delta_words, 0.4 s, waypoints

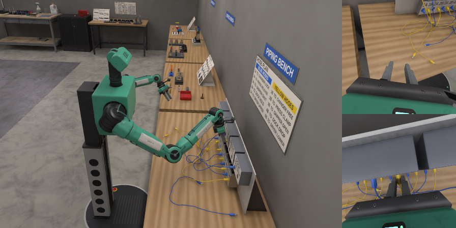R 383 952 1342, 37 93 -2, -2 -1 -100, 13. L 20 967 1956, 55 79 -28, -45 0 -89, 33. Base. Camera 1184, 2 50 87, 100 -3 0

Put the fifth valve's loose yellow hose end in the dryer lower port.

R right 0 tipaway 0 open 20 L right 0 B500500500
